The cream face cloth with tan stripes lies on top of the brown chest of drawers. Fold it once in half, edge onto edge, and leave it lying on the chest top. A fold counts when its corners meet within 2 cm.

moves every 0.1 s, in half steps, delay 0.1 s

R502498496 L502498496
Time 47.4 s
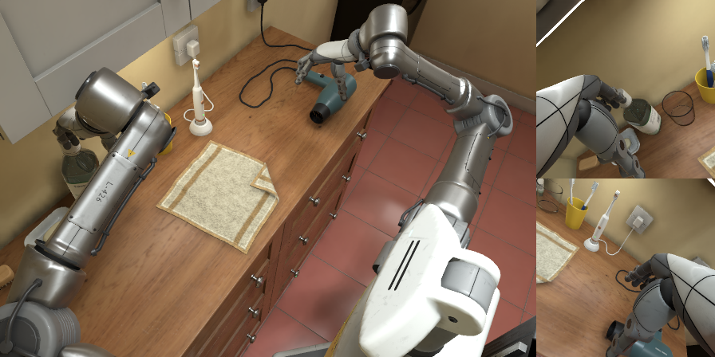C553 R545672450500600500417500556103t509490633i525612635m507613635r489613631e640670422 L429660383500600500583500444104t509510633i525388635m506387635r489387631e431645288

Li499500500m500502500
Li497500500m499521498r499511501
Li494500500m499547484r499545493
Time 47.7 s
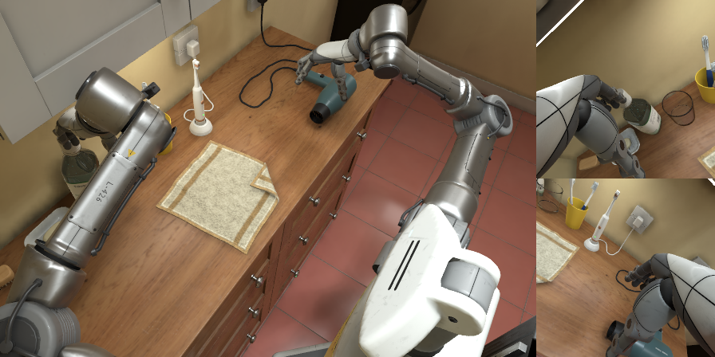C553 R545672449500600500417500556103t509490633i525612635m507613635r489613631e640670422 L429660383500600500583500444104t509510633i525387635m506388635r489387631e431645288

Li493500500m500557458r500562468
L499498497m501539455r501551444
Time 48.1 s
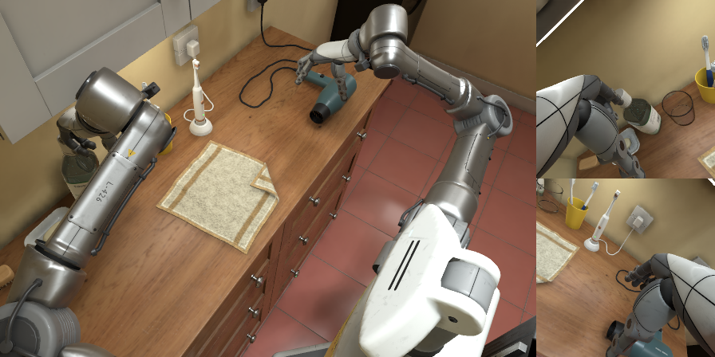C553 R546672449500600500417500556103t509490633i525612635m507613635r489613631e640670422 L429660383500600500583500444075t509510633i517388635m506450596r488453597e431645288

Lm500501493r500500492
hold
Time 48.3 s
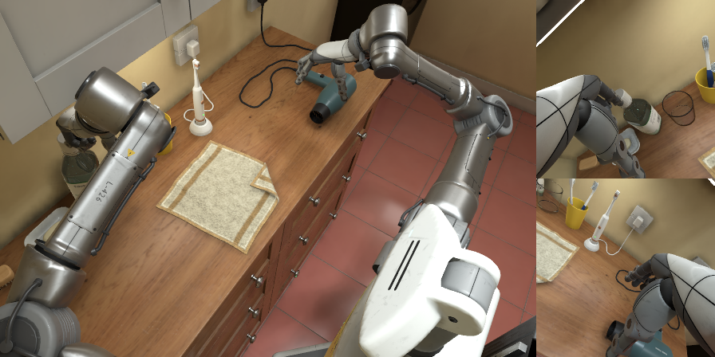C553 R546672449500600500417500556103t509490633i525612635m507613635r489613631e640670422 L429660383500600500583500444073t509510633i517389635m506453586r489457576e431645288

Ri499500500m500498500
Ri497500500m499479498r500489501
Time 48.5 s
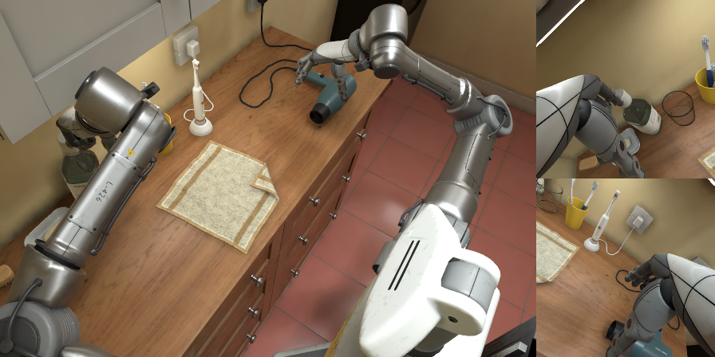C553 R546672449500600500417500556103t509490633i525612635m507613635r489613631e640670422 L429660384500600500583500444073t509510633i517389635m506453581r489457572e431645288

Ri494500500m498453484r499455493
Ri493500499m500443458r499438468
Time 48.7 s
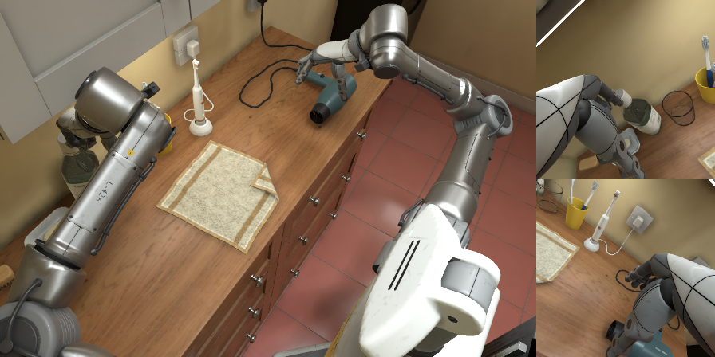C553 R546672449500600500417500556103t509490633i524612635m506610635r489613631e640670422 L429660384500600500583500444073t509510633i517389635m506453581r489457571e431645288

Rm501461455r500449443
Rm502485469r500478451
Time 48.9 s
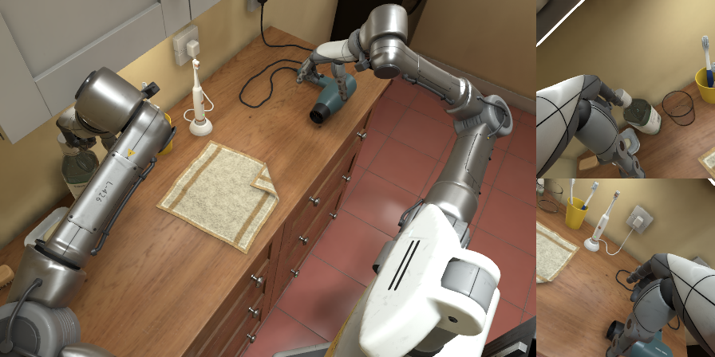C553 R546672449500600500417500556086t509490633i520612635m505574625r488579628e640670422 L429660384500600500583500444073t509510633i517389635m506453581r489457571e431645288

Rr501496479
Rm500499493r501500494
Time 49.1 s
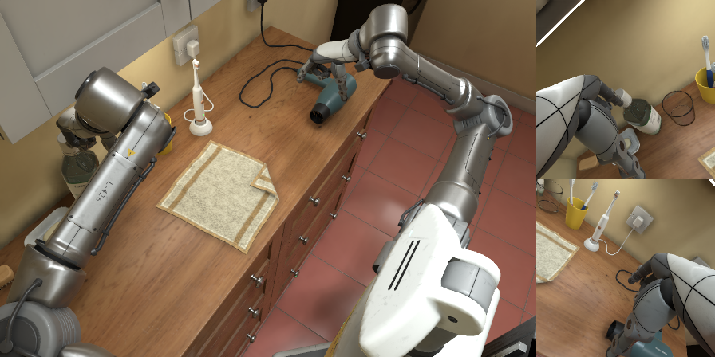C553 R546672449500600500417500556074t509490633i517612634m506548587r488543578e640670422 L429660384500600500583500444073t509510633i517389635m506453581r489457571e431645288

Rr501501497
Rm500500497
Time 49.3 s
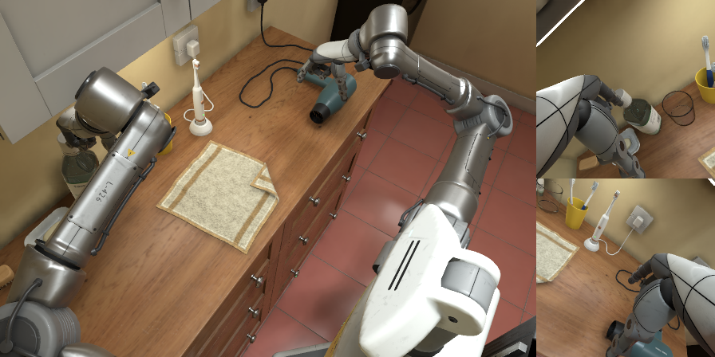C553 R546672449500600500417500556073t509490633i517612634m507547584r488543574e640670422 L429660383500600500583500444073t509510633i517389635m506453581r489457571e431645288

hold
hold
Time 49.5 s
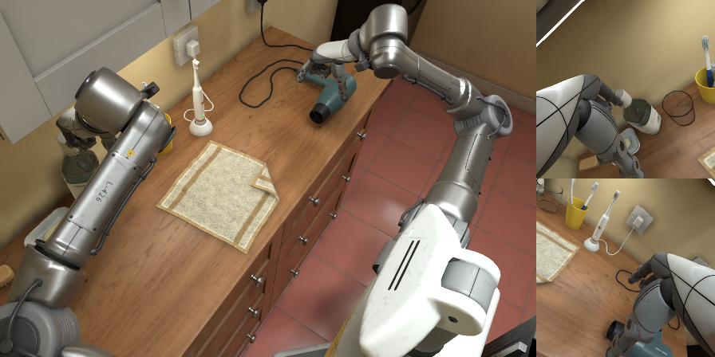C553 R546672449500600500417500556073t509490633i517612634m507547580r489544571e640670422 L429660384500600500583500444073t509510633i517389635m506453581r489457571e431645288

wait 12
R487498487499498502500t501505501i500492502 L522498491t501495501i500503501
R473498473496494504500t501508501i499488502 L545500487t501492501i499506501e501484494
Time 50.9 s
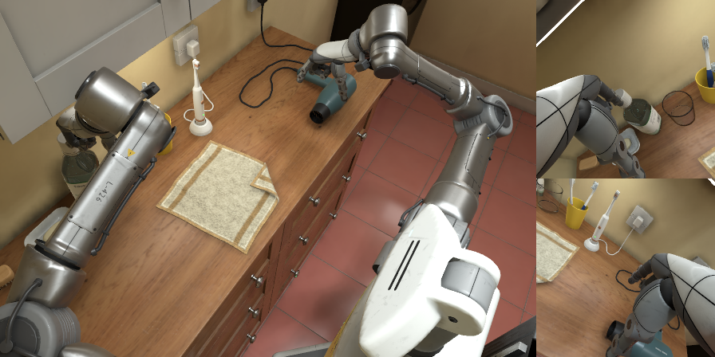C553 R545672449500600499417500556073t509490633i517612634m507547580r489544571e640670422 L429660383500600500583500444072t509510633i517389635m506453581r489457571e431645288

R462500460493490505500t502510500i500487501 L565502481500502500500t502490500i500509500e502466487
R452504453492490507500t502510500i500489500 L581506478t502490500i500510500e505456487
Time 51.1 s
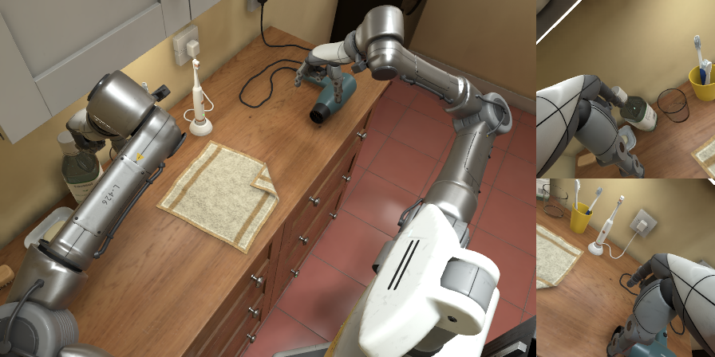C553 R543673447499600498416500555064t509495634i516605636m507547580r489544571e639669423 L433661383500600500583500444066t509505634i516393636m506453581r489457571e431644288

R446508448491488509500t502510500i500490500 L592512477500502500500t502490500i500509500e507454490
R442512446490486511500t502510500i500490500 L597518477501502498500t502490500i500509500e510460498
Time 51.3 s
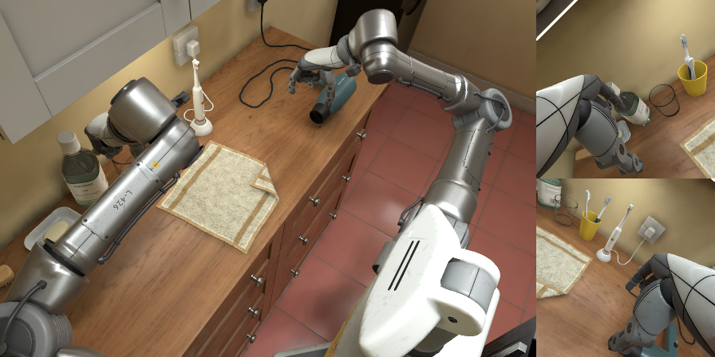C553 R536673441496600495414500551051t511503634i516595636m507547580r489544571e638666423 L444662380499600500582501443053t511497634i517401636m506453581r489457571e431639286

R440516445488486510500t502510500i500490500 L597524477501502498500t502490500i500510500e514460503
R439520444488486510500t502510500i500490500 L598530475499502497500t502490500i500510500e516464508
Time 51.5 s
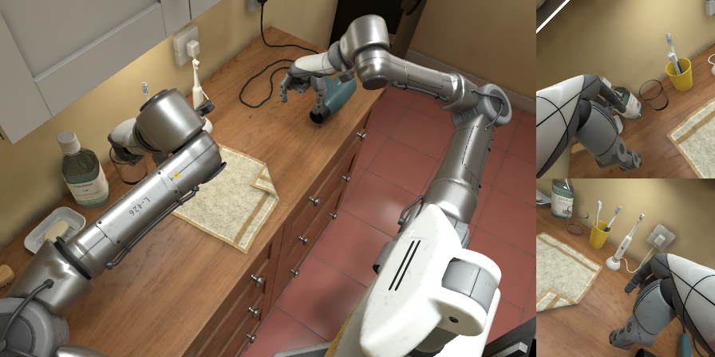C553 R530675436494599491411499546042t512510634i516588636m507547580r489544571e636664424 L454664378499600501582501442044t512490634i516408636m506453581r489457571e432635285

R440522445490486511500t502510500i500490500 L596536474498504499500t502490500i500510500e515482519
R442526446490486511500t502509500i500495500 L594540478t502491500i500510499e519482525
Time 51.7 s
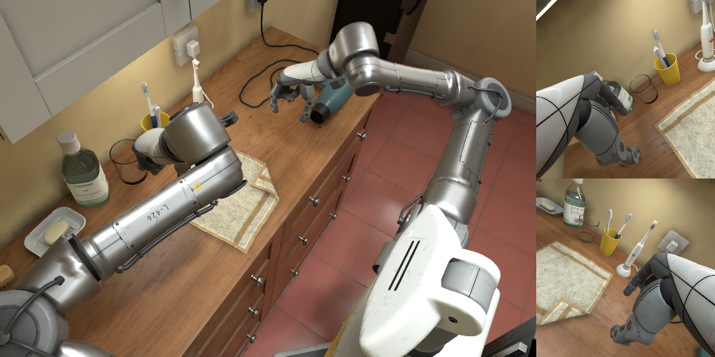C553 R525677432492599487410498543035t513514634i516584636m507547580r489544571e634660425 L461667376499600500581501442036t513486634i516413636m506453581r489457571e434631286

R442532446487486512500t501503500 L591548479499502497500t501493500i500505499e522478527
R444536447487486512500t500508499i501486497m500500499r500500499 L587552479499502497500t499504500e521490533
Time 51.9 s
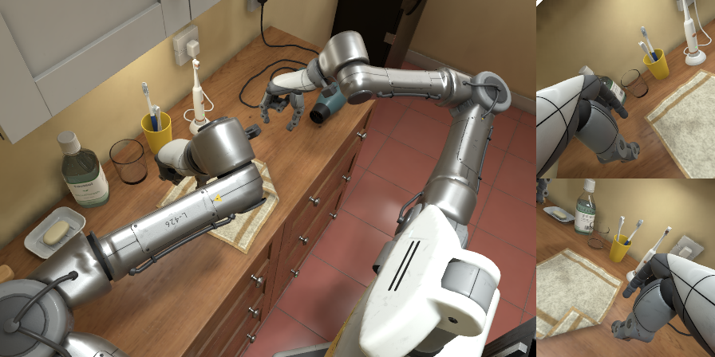C553 R517680425489598482407497537025t514522634i516579636m507547580r489544571e632657426 L473672373499600500581501441025t514478634i517420635m506453580r489457571e436629288

R447542451489488512500t500498500i500498500m500501500r500499500e462530521 L582558479t500492498i501513498m500500498r500499499
R447548453490488511500t500500501m500500501e457566528 L577566481500502500500t500501500i500500501m500499500r500499500
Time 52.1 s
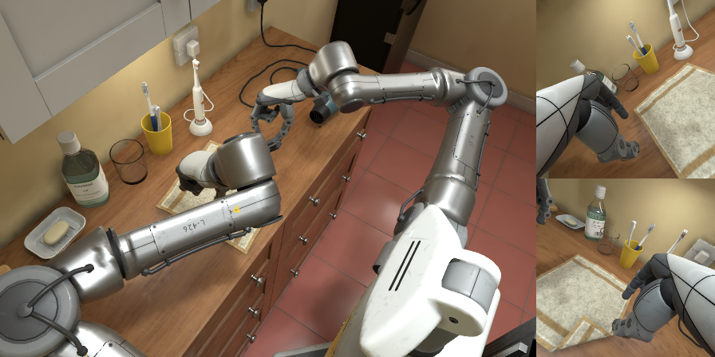C553 R511684419487597478406495533018t514525634i517571634m507547580r489544571e629655427 L482678371499600500580501440026t514479634i517421635m506453580r489457571e438627291

R450556457488486510500t500500501m500500501r500500501 L569574483501504498500t500497501i499499501
R455560460488486510500 L561580486t501486497i501512497m500500499r500500499e522512540
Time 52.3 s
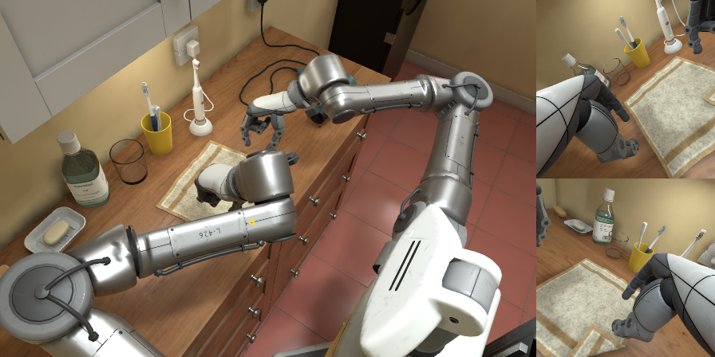C553 R505690415485595473404493529023t514522634i517576636m507547581r489543571e625661430 L490686369499600501580501440021t514476634i517425635m506453580r489456571e440629296

R465562467490488511500 L547580488t500499500i499500500m500500501r500501500e524508537
R477558475493488510500 L535574489500502500500m500500501
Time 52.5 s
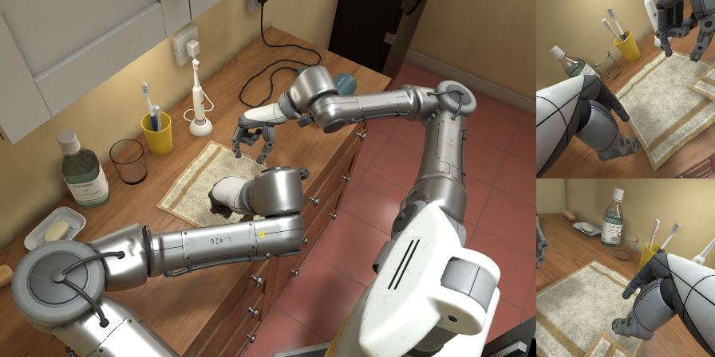C553 R501697411483593469403491524021t514524635i517576636m507547581r489543572e621670432 L496695368500600501579501439010t516468633i517431634m506453579r489456570e443631301

R486550484494490508500 L522564491
R491544491493494505500 L512554495
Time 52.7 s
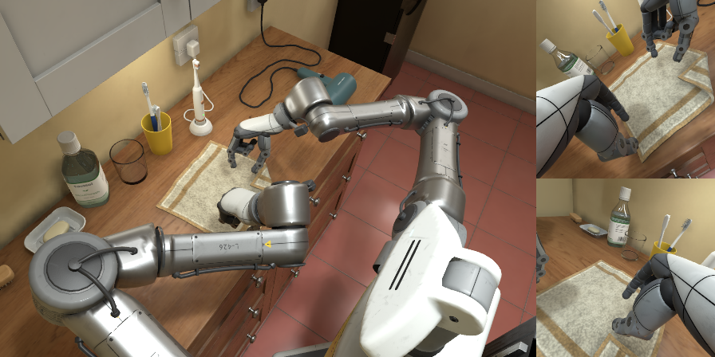C553 R499701409482592466403489521021t514524635i517576636m507547581r489544572e619677432 L499701368500600501579501439017t515473634i516426635m507453580r489457571e445633305

R496532494496496504500 L504538496500502500500
R500520496498496504500 L502526496
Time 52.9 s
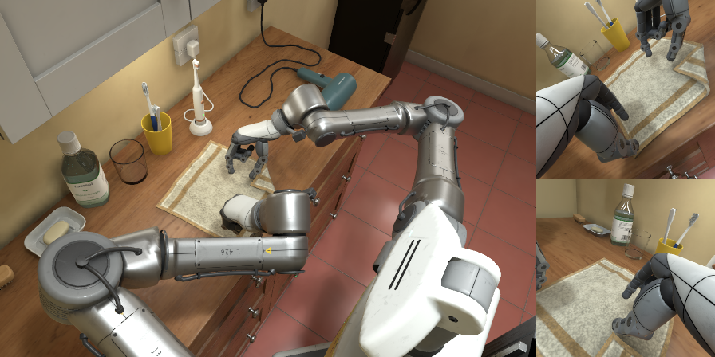C553 R498707408481591463403487519021t514524635i517576636m507547581r489544572e618681432 L500708367500600500579500438021t514475634i516424636m507453581r489457571e445637307

R500508496
R501502498 L502502496
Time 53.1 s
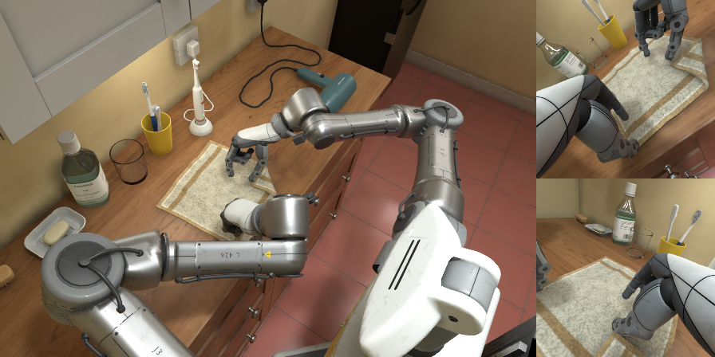C553 R498709408480591462403486517021t514524635i517576636m507547581r489544572e619683431 L500710367500600500578501438021t514475634i516423636m507453581r489457571e445640307

hold
hold
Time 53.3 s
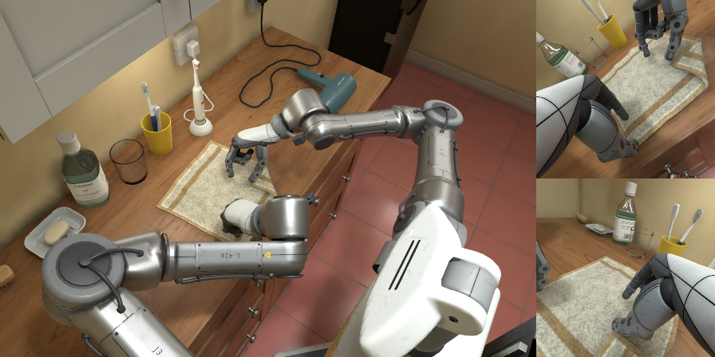C553 R498709408480590462402486517021t514524635i517576636m507547581r489544572e619684431 L500710367500600500578500438021t514475634i516423636m507453581r489457571e445640308

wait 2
R500496496
L500496496
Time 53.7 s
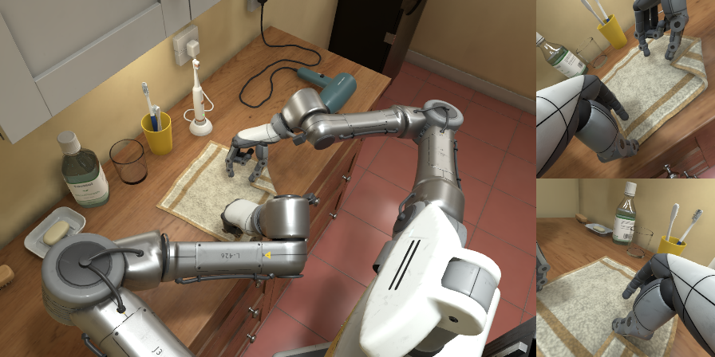C553 R498709408480590462403486517021t514524635i517576636m507547581r489544572e619684431 L500710367500600500578500438021t514475634i516423636m507453581r489457571e445640308

R500496496
hold
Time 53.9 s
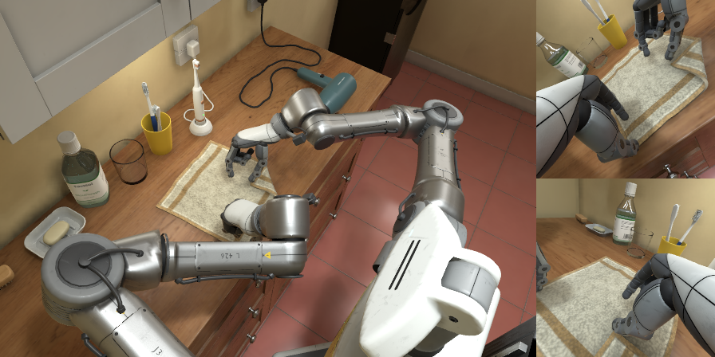C553 R498709408480590462402486517021t514524635i517576636m507547581r489544572e619684431 L500710367500600500578500438021t514475634i516423636m507453581r489457571e445640307

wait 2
R504506502498500499500
R505512507
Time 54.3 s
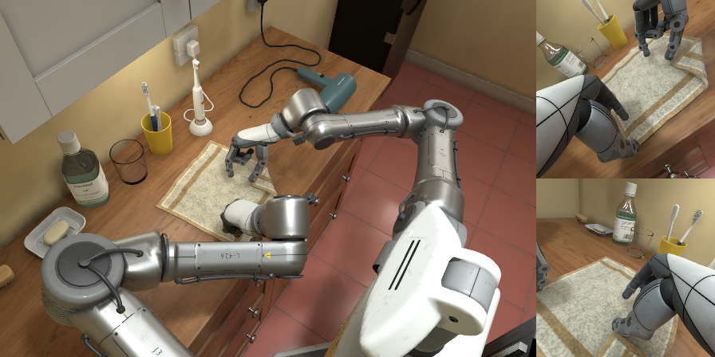C553 R497709408480590462402486517021t514524635i517576636m507547581r489544572e619684431 L500710367500600500578500438021t514475634i516423636m507453581r489457571e445640307

R508514506
R512514504
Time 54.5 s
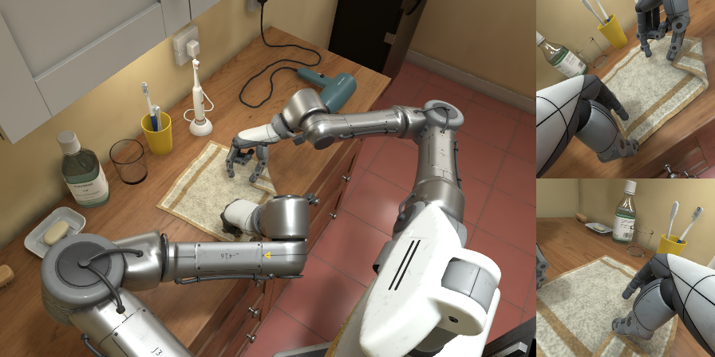C553 R498710409481590461402487517021t514524635i517576636m507547581r489544572e620684431 L500710367500600500578500438021t514475634i516423636m507453581r489457571e445640307

R517508502
R521502502
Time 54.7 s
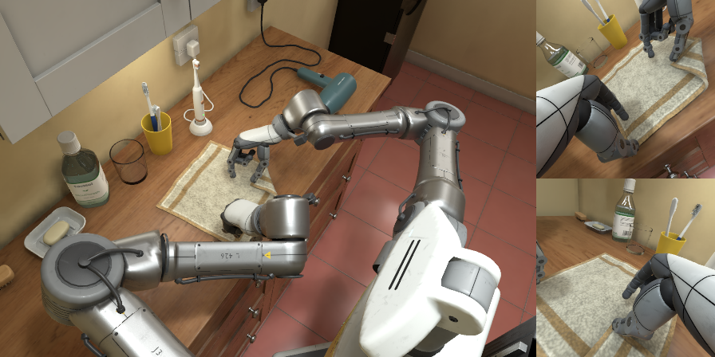C553 R499712410481590461402487517021t514524635i517576636m507547581r489544572e621684430 L500710367500600500578500438021t514475634i516423636m507453581r489457571e445640307

R527498505
R532498507
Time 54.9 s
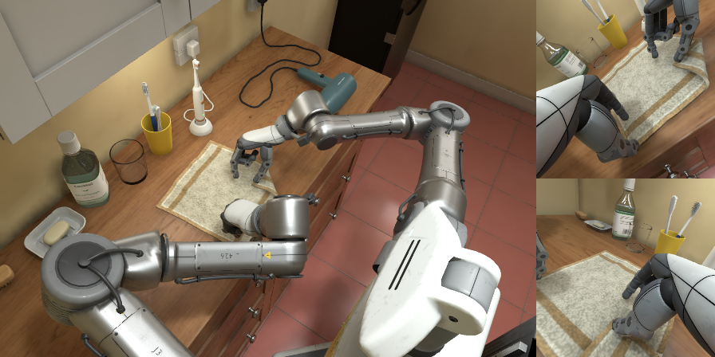C553 R501712410481590461402487517021t514524635i517576636m507547581r489544572e623683430 L500710367500600500578500438021t514475634i516423636m507453581r489457571e445640307

R537496507
R538496508
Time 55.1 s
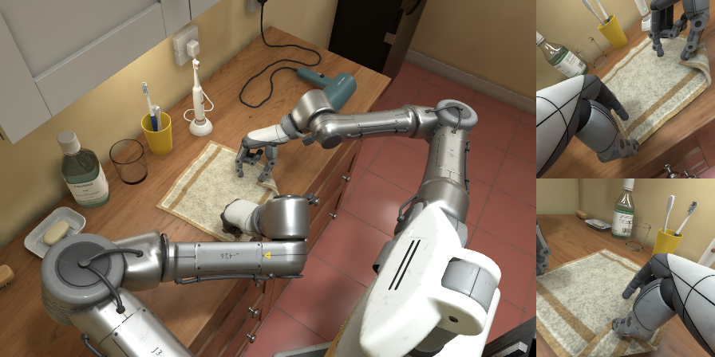C553 R504712411481590461402486518021t514524635i517576636m507547581r489544572e627680428 L500710367500600500578500438021t514475634i516423636m507453581r489457571e445640307

R538496508
R537498507
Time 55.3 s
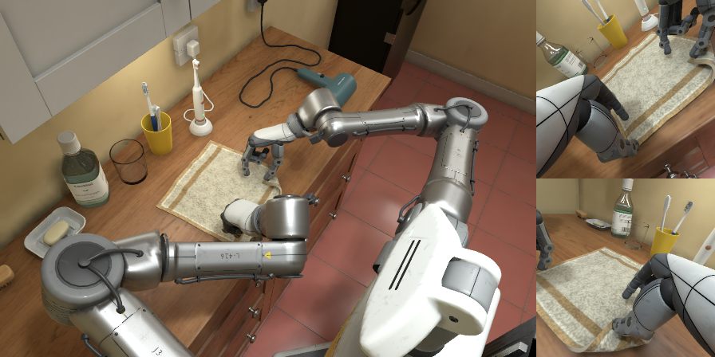C553 R507712412480590462402486518021t514524635i517576636m507547581r489544572e631677427 L500710367500600500578500438021t514475634i516423636m507453581r489457571e445640307

R533498506
R529494505501498498500
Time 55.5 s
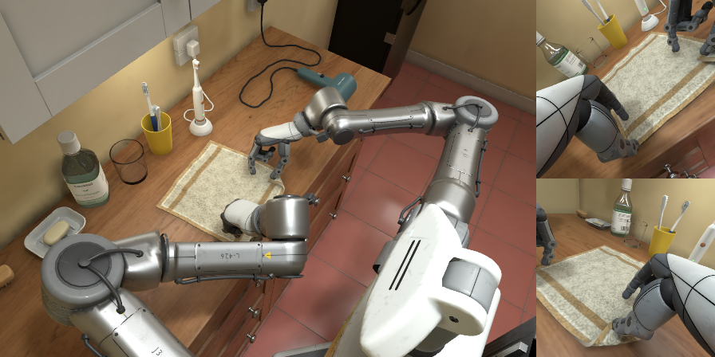C553 R512712413480590461403486518021t514524635i517576636m507547581r489544572e635674425 L500710367500600500578500438021t514475634i516423636m507453581r489457571e445640307

R524484505499498493500
R518472505499498488500
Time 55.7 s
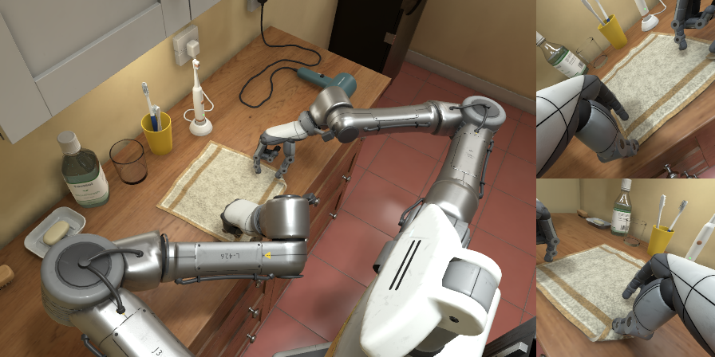C553 R515712414481590461402486517021t514524635i517576636m507547581r489544572e638672423 L500710367500600500578500438021t514475634i516423636m507453581r489457571e445640307

R511462501498500486500
R510460498498504486500
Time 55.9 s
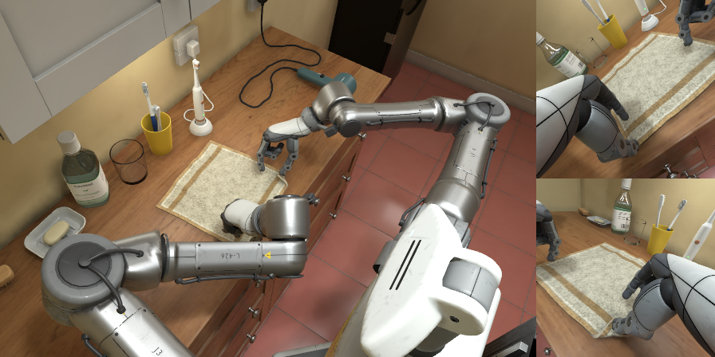C553 R518709415484591461402490517021t514524635i517576636m507547581r489544572e638669423 L500710367500600500578500438021t514475634i516423636m507453581r489457571e445640307

R515470488499510488500
R523488476499514493500
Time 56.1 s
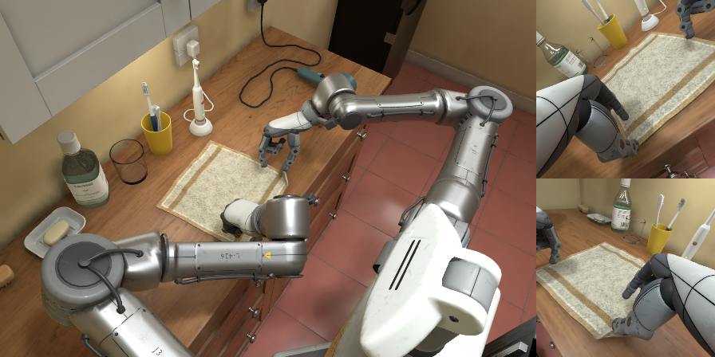C553 R518706415488591461402494517021t514524635i517576636m507547581r489544572e637664424 L500710367500600500578500438021t514475634i516423636m507453581r489457571e445640307

R524506474499516497500
R521516477499514497500
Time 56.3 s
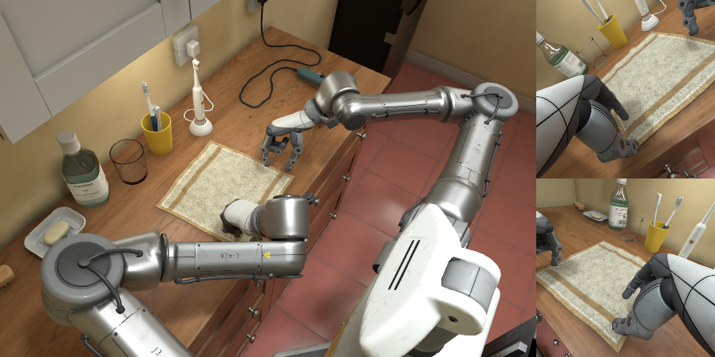C553 R521704413489591461403499523021t514524635i517576636m507547581r489544572e639663422 L500710367500600500578500438021t514475634i516423636m507453581r489457571e445640307

R511516483499510497500
R505512489499508497500
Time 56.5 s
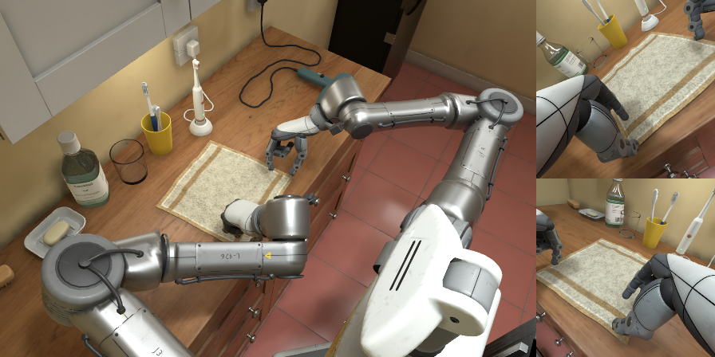C553 R522705411488591461404499527021t514524635i517576636m507547581r489544572e642665420 L500710367500600500578500438021t514475634i516423636m507453581r489457571e445640307

R504508493
R503502495
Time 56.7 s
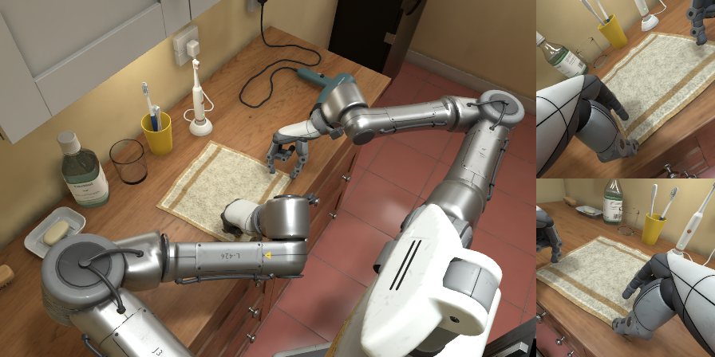C553 R523707410487591461405500531021t514524635i517576636m507547581r489544572e643665420 L500710367500600500578500438021t514475634i516423636m507453581r489457571e445640307

hold
hold
